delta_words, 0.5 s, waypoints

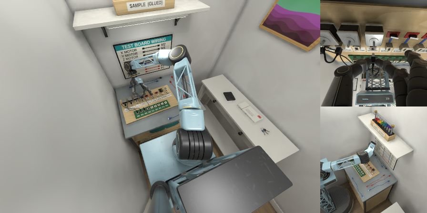R -180 807 638, 27 79 -55, 91 -4 40, 9, tips 0 -18 175, 30 94 177, 0 14 177, -30 94 177. Base. Camera 900, 0 84 54, 100 0 0

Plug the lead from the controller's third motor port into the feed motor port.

R down 11 tipnear 2 cw 2 close 9t500506498i500500500m500490496r500500500 B500500500
